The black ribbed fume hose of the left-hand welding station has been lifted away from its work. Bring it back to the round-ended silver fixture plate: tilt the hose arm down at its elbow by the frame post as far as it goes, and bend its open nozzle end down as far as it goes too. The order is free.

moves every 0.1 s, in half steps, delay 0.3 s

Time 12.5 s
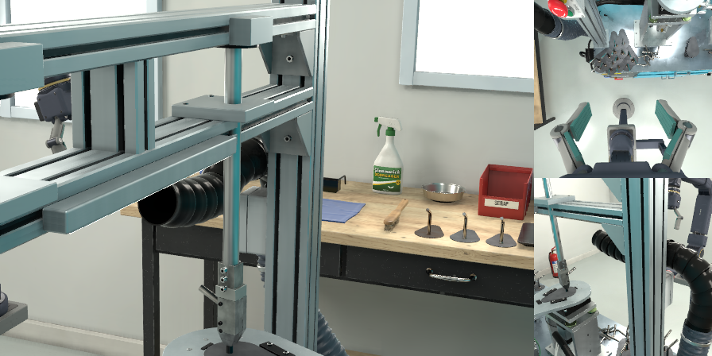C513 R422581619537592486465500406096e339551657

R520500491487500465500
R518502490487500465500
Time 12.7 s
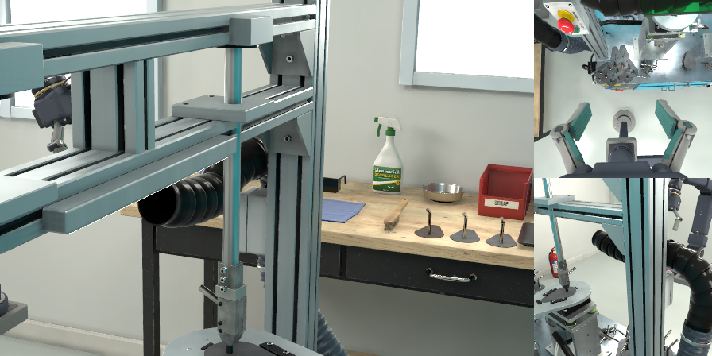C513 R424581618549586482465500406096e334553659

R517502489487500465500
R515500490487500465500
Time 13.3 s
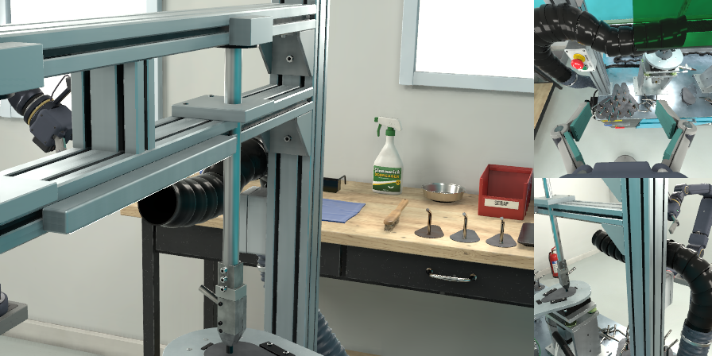C513 R430581615577556471465500406096e321559663

hold
hold
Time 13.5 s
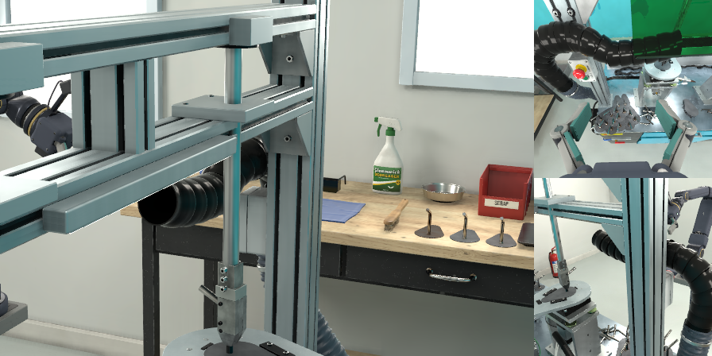C513 R432581614584545469465500406096e318561663

R507510487489494503500
R513520473476490504500
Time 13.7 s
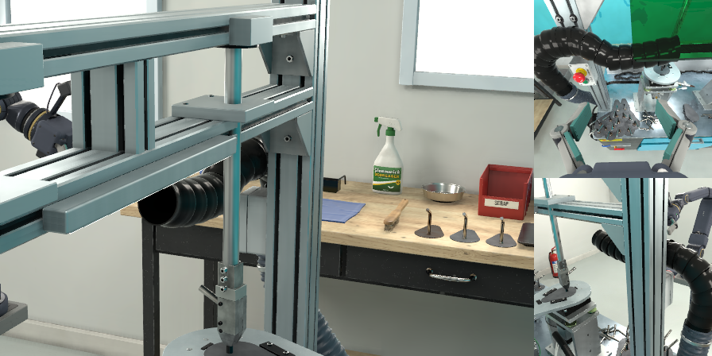C513 R433581613585542468465500406096e317562663

R514524472473488504500
R515522473473488504500
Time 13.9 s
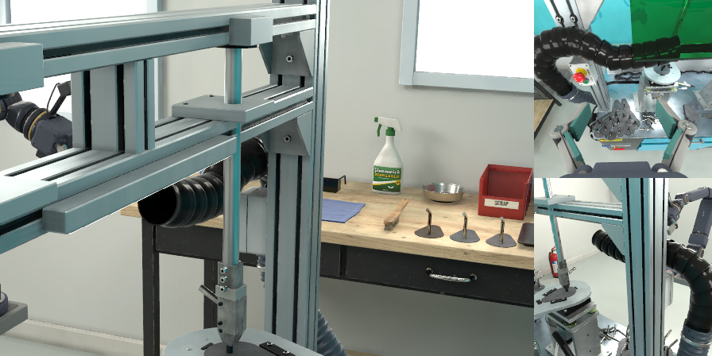C513 R433581613585542468465499406096e317562663

R515520473472488503500
R514518474472490503500
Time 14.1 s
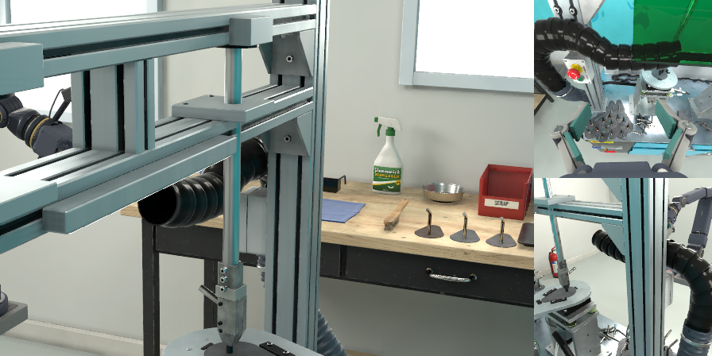C513 R434584610586540468470488405096e317561660

R514518477472490503500
R515518476470490502500
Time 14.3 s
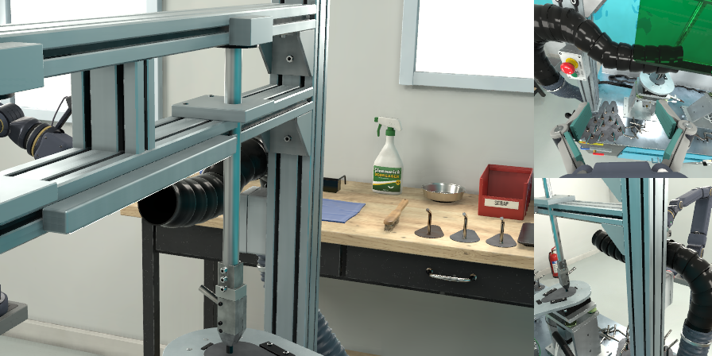C513 R436586607587538468475478406096e318560656

R515516479470490502500
R515514479472492500500
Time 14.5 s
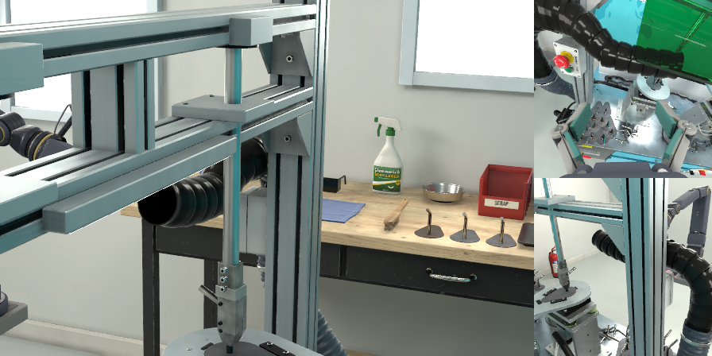C513 R438588604587536467479468408096e319559652

R514514477470492499500
R514514477470492499500
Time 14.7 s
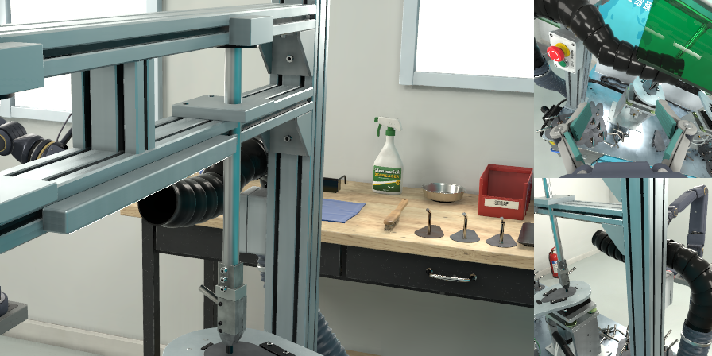C513 R440591601589533467483457411096e321558648

R514512477470494499500
R515512479469496497500
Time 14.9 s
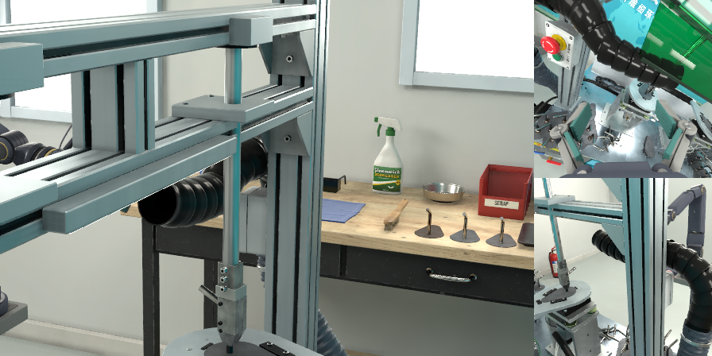C513 R441592599590529467486448416096e323557646

R515510481469496497500
R515508481470494496500
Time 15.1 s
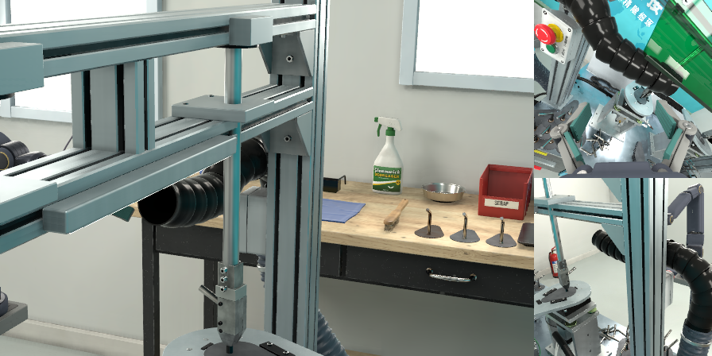C513 R443593597591524466488438422096e325556643

R515508481470496496500
R515506481469498495500
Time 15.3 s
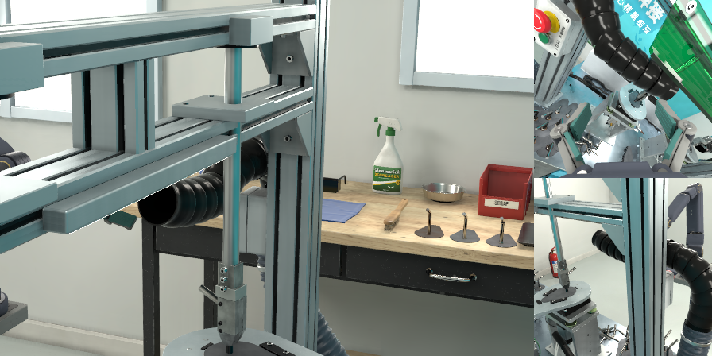C513 R445595594592519465488429430096e328555642

R514506483469498495500
R515504484469498495500
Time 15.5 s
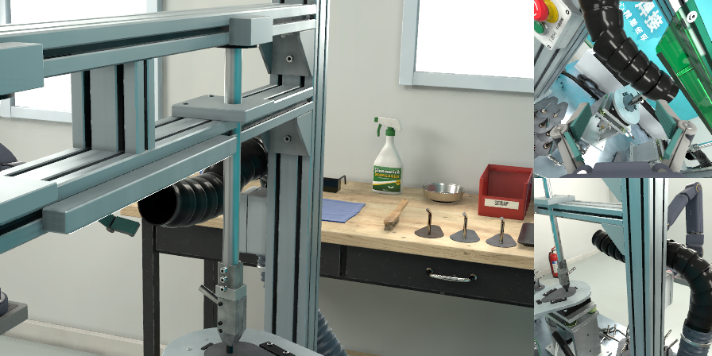C513 R446595592593514466489422438096e333553640

R515502484469500492500
R514502486469500492500
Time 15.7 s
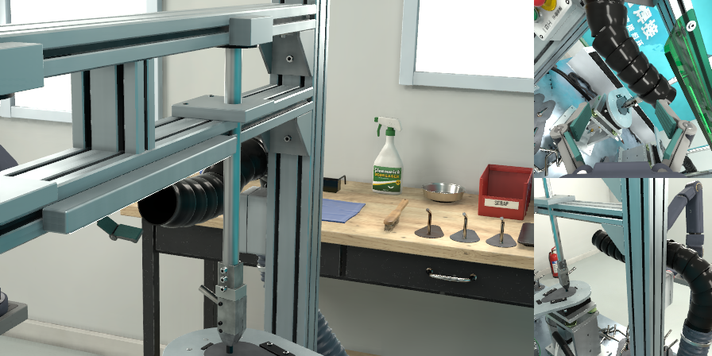C513 R448596590593508465488415448096e339551641

R513500487469502492500
R514498489467504490500
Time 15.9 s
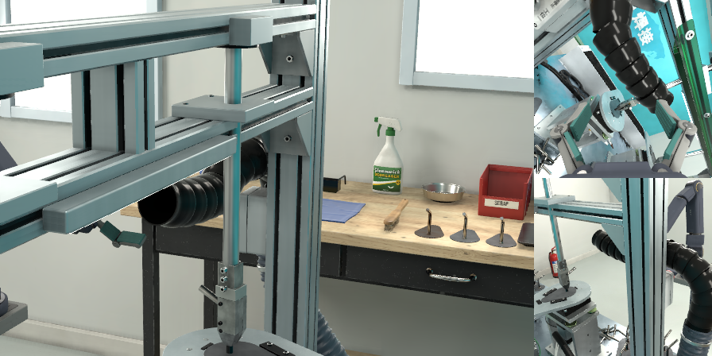C513 R449597589594504465487411456096e346550641

R515498487469504489500
R515498487469504489500
